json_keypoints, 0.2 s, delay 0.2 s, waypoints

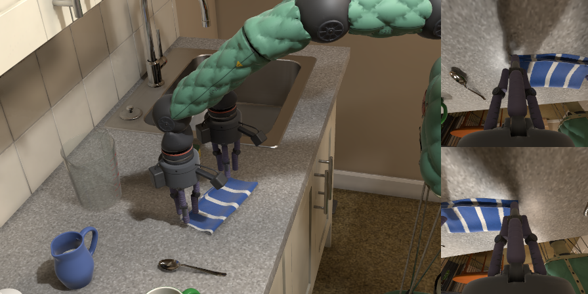R 599 235 37, 0 0 -100, 28 -96 0, 26. L 639 397 31, -1 0 -100, 29 -96 0, 26. Camera 203 1252 831, 31 -77 -56, -94 -32 -8
{"right": {"points": [599.3, 235.0, 157.4, 592.4, 257.2, 37.4, 605.3, 213.5, 37.3]}, "left": {"points": [639.9, 396.3, 150.7, 645.8, 374.6, 30.6, 632.7, 418.5, 30.7]}}

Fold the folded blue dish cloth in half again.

{"right": {"points": [573.3, 216.0, 247.4, 567.3, 238.0, 127.4, 579.8, 194.3, 127.4]}, "left": {"points": [640.1, 398.5, 175.6, 649.2, 376.0, 55.9, 629.1, 417.1, 55.4]}}
